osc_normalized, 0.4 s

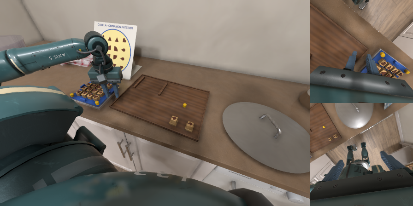R 324 -140 1361, 0 0 -100, 0 -100 0, 110. L 310 439 1001, 0 1 -100, -61 79 0, 30. Base. Head 37 44. Camera 95 49 1345, 57 43 -70, 60 -80 0

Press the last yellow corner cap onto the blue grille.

[0.000, 0.000, 0.000, 0.000, 0.000, 0.000, -1.00, 0.416, -0.534, -0.030, -0.002, 0.015, -0.030, 0.46, 0.000, 0.000, 0.000, 0.000, 0.000]
